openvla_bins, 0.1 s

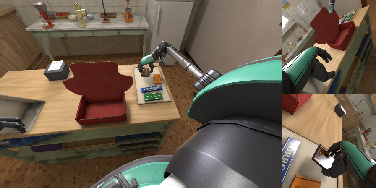R 34 -162 774, 0 50 87, -99 -10 5, 51, tips 15 11 124, 21 79 125, 4 76 125, -13 72 122, -28 74 109. L -446 148 376, 4 55 84, -46 75 -47, 36, tips 15 -22 124, 24 -72 126, 6 -72 125, -10 -40 66, -21 -39 60. Base. Head -35 48. Camera 1391, 2 -64 -77

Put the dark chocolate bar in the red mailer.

128 127 121 128 129 129 98 128 128 128 128 128 128 128 128 128 128 128 128 128 128 128 128 128 128 128 128 128 97 128 128 128 128 128 128 128 128 128 128 128 128 128 128 128 128 128 128 128 128
